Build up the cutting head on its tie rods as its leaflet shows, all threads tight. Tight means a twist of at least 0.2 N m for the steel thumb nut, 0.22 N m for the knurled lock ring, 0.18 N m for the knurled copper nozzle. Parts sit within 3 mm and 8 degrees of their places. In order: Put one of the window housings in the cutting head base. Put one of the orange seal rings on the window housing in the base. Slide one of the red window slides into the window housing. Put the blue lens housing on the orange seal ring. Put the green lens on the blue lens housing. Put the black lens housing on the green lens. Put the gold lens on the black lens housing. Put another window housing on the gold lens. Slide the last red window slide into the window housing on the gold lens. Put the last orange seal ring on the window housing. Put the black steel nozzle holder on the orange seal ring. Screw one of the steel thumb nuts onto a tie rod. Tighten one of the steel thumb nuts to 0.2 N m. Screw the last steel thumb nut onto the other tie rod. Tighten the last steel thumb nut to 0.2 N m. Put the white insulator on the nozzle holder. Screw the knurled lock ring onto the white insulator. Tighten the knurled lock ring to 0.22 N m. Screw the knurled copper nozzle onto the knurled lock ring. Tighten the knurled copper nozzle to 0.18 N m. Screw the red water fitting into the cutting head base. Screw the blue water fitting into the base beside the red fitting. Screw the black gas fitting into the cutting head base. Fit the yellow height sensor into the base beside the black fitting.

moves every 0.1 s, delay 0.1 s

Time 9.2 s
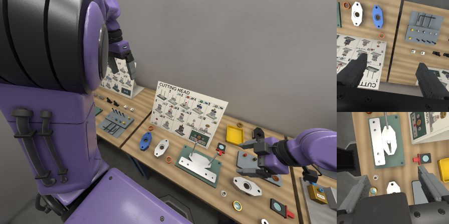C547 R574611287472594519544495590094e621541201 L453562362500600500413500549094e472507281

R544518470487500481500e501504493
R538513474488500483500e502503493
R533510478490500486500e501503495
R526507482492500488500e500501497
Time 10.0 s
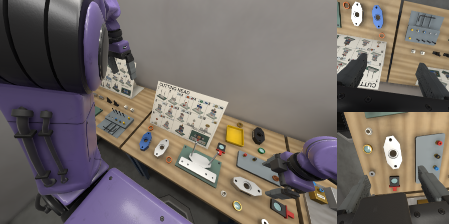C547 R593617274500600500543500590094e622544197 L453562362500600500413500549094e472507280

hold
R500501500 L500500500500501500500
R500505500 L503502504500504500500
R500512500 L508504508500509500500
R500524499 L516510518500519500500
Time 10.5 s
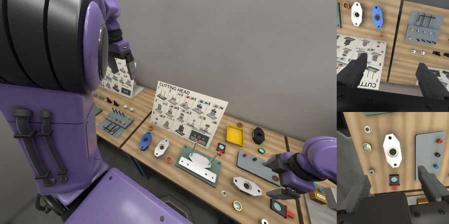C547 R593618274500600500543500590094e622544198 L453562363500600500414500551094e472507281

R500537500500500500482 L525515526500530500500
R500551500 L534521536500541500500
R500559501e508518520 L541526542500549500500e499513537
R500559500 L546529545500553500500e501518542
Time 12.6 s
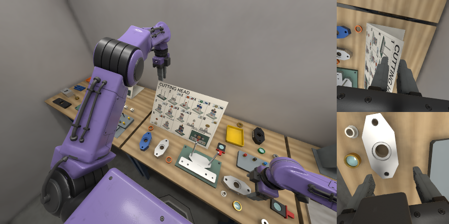C547 R592648274500600500543500590076e625551209 L492587398500600500548500587020e472528316

R469505503
R475505502
R486504501
hold
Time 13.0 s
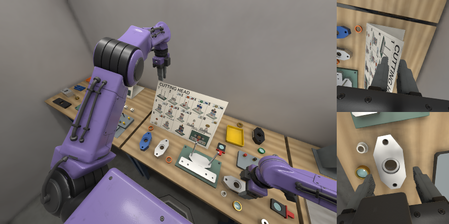C547 R583649274501600500546500589076e624549217 L492587398500600500548500587020e473528316

hold
hold
hold
R500505501
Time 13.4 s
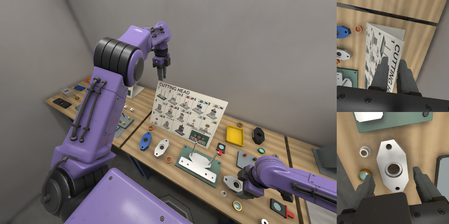C547 R582650275500600500546500589076e623549218 L492587398500600500548500587020e472528316

R501511502
R501517502e502510508
R501517501
R501512501
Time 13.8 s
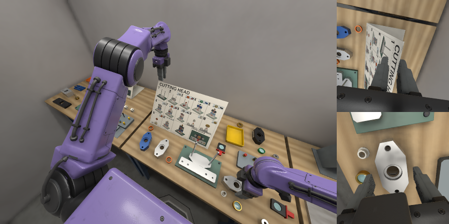C547 R582654275500600500545500589076e624552220 L492587398500600500548500587020e473528316

R500506500
hold
R500500499500500500468
R500500500
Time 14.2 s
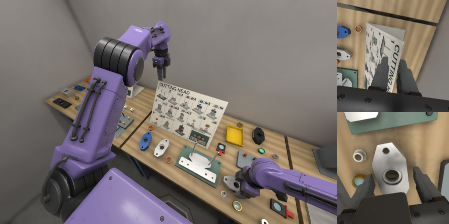C547 R582656275500600500546500589076e624552221 L492587398500600500548500587020e473528316

hold
hold
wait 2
R500493500 L499495499
R500485500 L498491496500498500500
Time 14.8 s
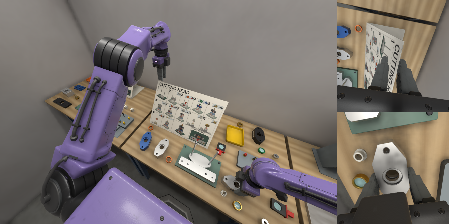C547 R582656275500600500546500589056e624552221 L492587398500600500548500587020e472528316

R499468500 L492499486500491500500
R498453501e498481479 L485513474500481500500
R496436502500501500500e495476475 L478532462500473500500e512475466
R494427504e492473475 L475543455500468500500
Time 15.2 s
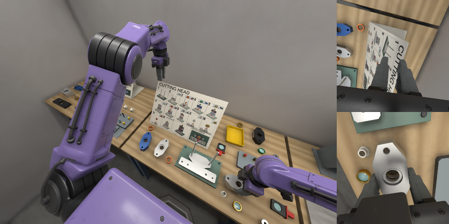C547 R582645275500600500546500589056e623547215 L489588393500600500537500593020e473522309

R490422507500501500500e488469480 L473550453500466501500
R486423510e484467488 L473553453499465501532
R478426516e480465501 L473556455499465500500
R470431522500501500500e475464513 L475559458499465500500
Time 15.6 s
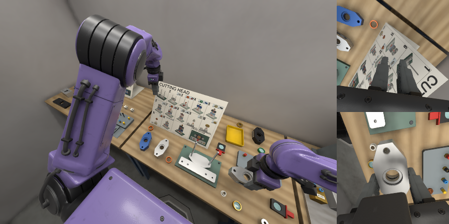C547 R579620278500600500547500588056e618536210 L480605378500600500498500600044e479518299

R458443530 L478563463500464500500e506503499
R449457537 L481566468500464501500
R441474543500501500500 L485570474500463500500
R438487546 L488571479500464500500
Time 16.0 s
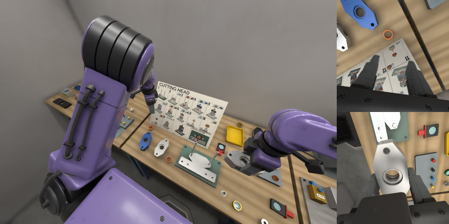C547 R565602288500600500547500588056e607525222 L473626365500600500457500590052e482520301

R442501543e460491556 L492567486500467500500
R450511536 L495558491500472500500
R467517523 L497543495500480500500
R483518511 L500529497500488500500e504518515
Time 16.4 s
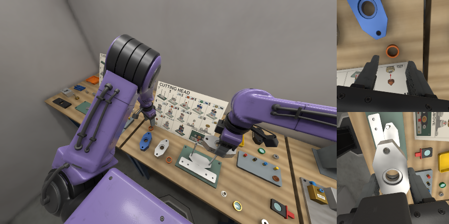C547 R547603301501600499548500588056e595523239 L471649360500600500427500568052e484529310

R494512503 L500514498
hold
L500500499
hold
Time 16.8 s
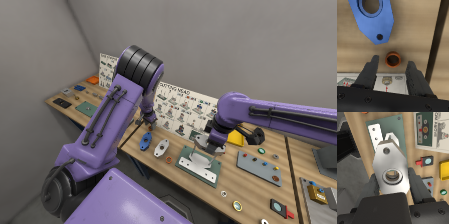C547 R544607303500600500548500588056e593524241 L470654360500600500422500563052e484532312

hold
R500502501 L500506501
R501504502 L501512502
R502507502 L501517501
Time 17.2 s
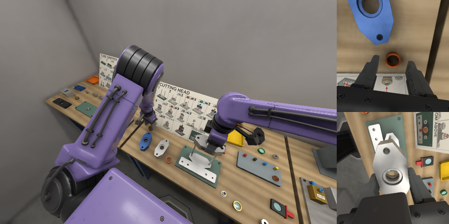C547 R544607303500600500548500588056e593524242 L470655360500600500422500563052e484533313

R501508501 L500517501
R500513500 L500512500
R500519500 L500506500500500500468
R500531500
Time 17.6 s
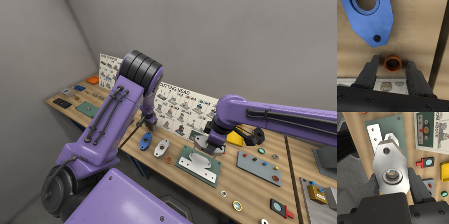C547 R544611304500600500548500588056e593525244 L471660361500600500422500563052e484536316

R500540500e502516516 L500500500
R500548500
R500551500
R500551500
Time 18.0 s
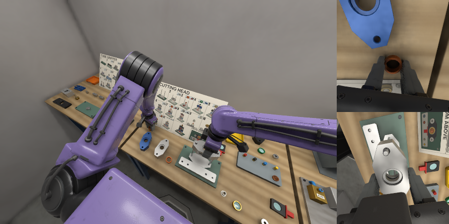C547 R544625304500600500548500588056e593531250 L470660361500600500422500563032e484536316

R500550500
R500544500e497522518
R500536500
R500525500
